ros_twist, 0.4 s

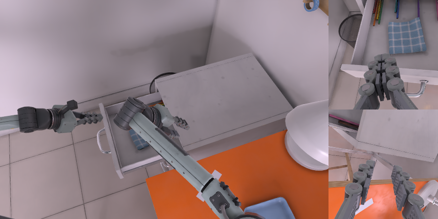R 632 -91 281, 45 -34 -82, 66 -50 57, 30. L 600 217 179, 64 -36 -68, -49 -87 0, 0. Camera 296 -208 962, 48 24 -85, 43 -90 -1

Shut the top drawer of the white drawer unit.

right_twist: {linear: {x: 0.001, y: -0.021, z: 0.010}, angular: {x: 0.00, y: 0.00, z: 0.00}}
right_gripper: {position: 0.030}
left_twist: {linear: {x: -0.075, y: 0.015, z: -0.178}, angular: {x: -0.07, y: -0.11, z: 0.16}}
left_gripper: {position: 0.000}
